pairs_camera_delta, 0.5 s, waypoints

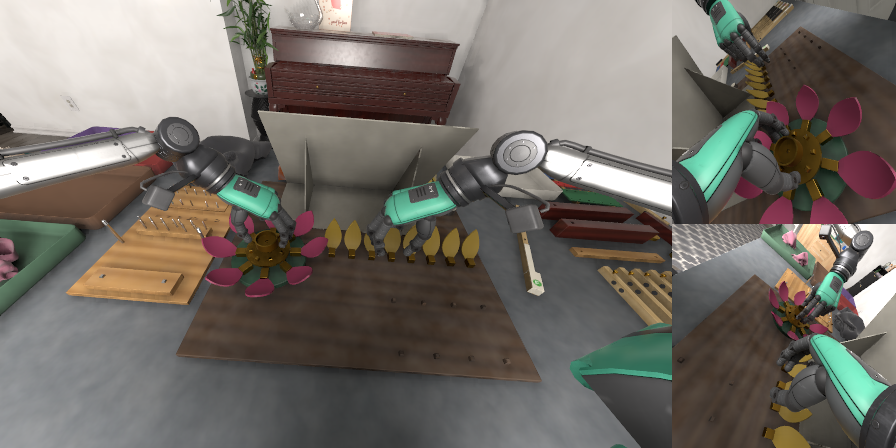R 108 44 412, -6 71 70, -99 -12 4, 33, tips 15 23 125, 24 71 126, 6 71 125, -10 40 66, -21 40 59. L -146 30 462, -6 71 70, -100 -4 -4, 56, tips 14 -11 124, 24 -82 125, 7 -83 125, -10 -40 63, -22 -40 56. Base. Camera 431, 6 -71 -70

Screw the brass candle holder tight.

R: position x=+0 y=+0 z=+0 grip=+1 thumb thumb_x=+0 thumb_y=-1 thumb_z=+0 index index_x=+0 index_y=+0 index_z=+0 ring ring_x=+0 ring_y=+0 ring_z=-1 little little_x=+0 little_y=+0 little_z=+0 | L: position x=+1 y=+0 z=-2 rotation rx=+0.7 ry=-8.1 rz=-8.0 grip=-1 thumb thumb_x=+0 thumb_y=+0 thumb_z=+0 index index_x=+0 index_y=+0 index_z=+0 middle middle_x=+0 middle_y=+0 middle_z=+0 ring ring_x=+0 ring_y=-1 ring_z=+3 little little_x=+1 little_y=+0 little_z=+3 | base forward=+0 left=+0 turn_left=+0.0
